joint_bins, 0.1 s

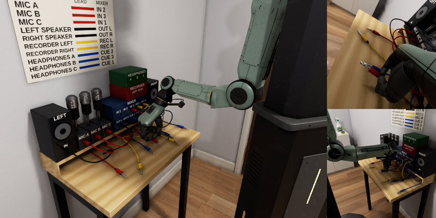R joints -31 0 89 34 -82 -80, 345 290 34, 1 -5 -100, -32 95 -5, 0, tips 22 45 129, 25 64 131, 8 53 77, -14 51 68. Torso joints 789. Base. Camera -464 469 539, 88 -25 -39, -27 -96 2

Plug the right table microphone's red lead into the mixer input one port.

122 123 138 116 134 158 0 128 129 128 128 127 128 128 128 128 128 128 128 128 128 128 128
